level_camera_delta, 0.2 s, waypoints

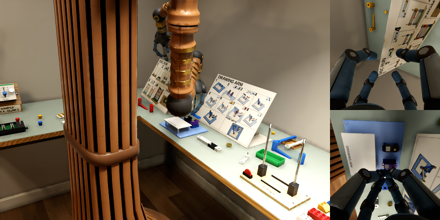R 171 541 1429, 2 100 0, 98 -2 -19, 1, tips 0 -10 179, 10 0 179, 0 10 180, -11 0 179. L 27 319 1870, 20 88 43, -4 45 -89, 70, tips 0 50 179, 40 0 179, 0 -40 179, -40 0 179. Base. Camera 652, 1 36 93, 100 -4 0

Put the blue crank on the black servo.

R481494559501498500499t500507496i489500494m501490495r507500496 L559489509502515503477t500487500i487500500m500513500r513500500 B500500500
